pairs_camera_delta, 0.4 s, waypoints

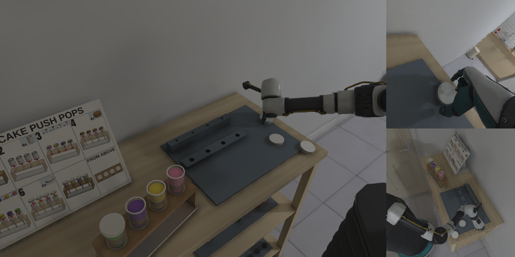R 315 -55 1259, -3 75 66, 51 -56 65, 49, tips 15 3 125, 15 91 125, 7 44 75, -10 40 66, -21 39 60. Base. Camera 803, 1 -76 -65

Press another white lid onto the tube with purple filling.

position x=+0 y=+1 z=+2 rotation rx=+0.1 ry=-0.1 rz=+0.0 grip=+1 thumb thumb_x=+0 thumb_y=+0 thumb_z=+0 index index_x=+0 index_y=+0 index_z=+0 middle middle_x=+0 middle_y=+0 middle_z=+0 ring ring_x=+0 ring_y=+0 ring_z=+0 little little_x=+0 little_y=+0 little_z=+0 | base forward=+0 left=+0 turn_left=+0.0
